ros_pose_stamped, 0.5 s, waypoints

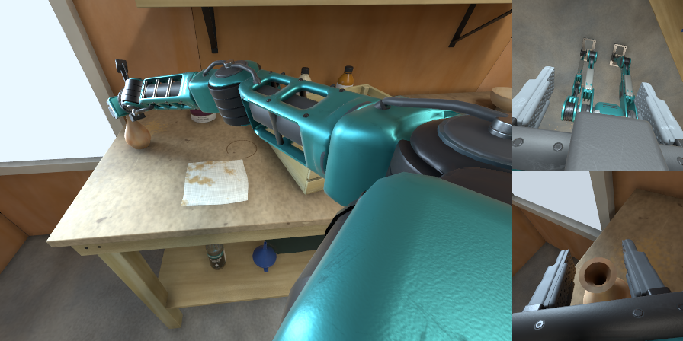R 804 -297 123, 88 -9 -47, -10 -100 0, 55. L 355 107 245, 0 0 -100, 0 -100 0, 94. Camera 93 -65 436, 47 -58 -67, -77 -64 0
right_pose: {position: {x: 0.8036, y: -0.2973, z: 0.1235}, orientation: {x: 0.857, y: -0.043, z: 0.513, w: 0.025}}
right_gripper: {position: 0.0546}
left_pose: {position: {x: 0.3550, y: 0.1072, z: 0.2447}, orientation: {x: 1.000, y: 0.001, z: 0.000, w: 0.000}}
left_gripper: {position: 0.0940}

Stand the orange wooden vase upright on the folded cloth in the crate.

right_pose: {position: {x: 0.8037, y: -0.2973, z: 0.1235}, orientation: {x: 0.855, y: -0.043, z: 0.516, w: 0.026}}
right_gripper: {position: 0.0163}
left_pose: {position: {x: 0.3550, y: 0.1074, z: 0.2441}, orientation: {x: 1.000, y: 0.001, z: 0.000, w: 0.000}}
